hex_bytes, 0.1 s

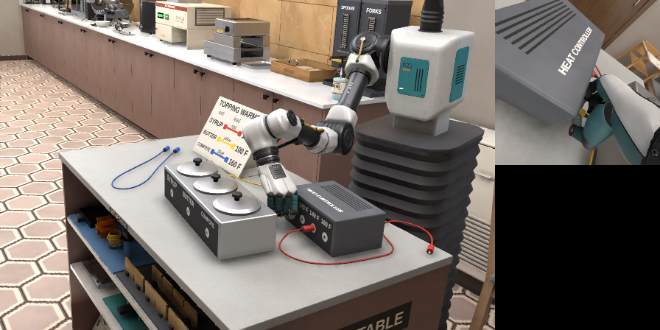R 117 574 1265, 4 100 2, 45 0 -90, 3, tips 16 34 106, 18 58 108, 6 45 63, -10 43 56, -22 42 51. Base. Camera 600, 2 33 94, 100 -5 0

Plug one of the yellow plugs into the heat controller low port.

8168078017FC832803FFF800800800800800800800800800800800800800800800800800800
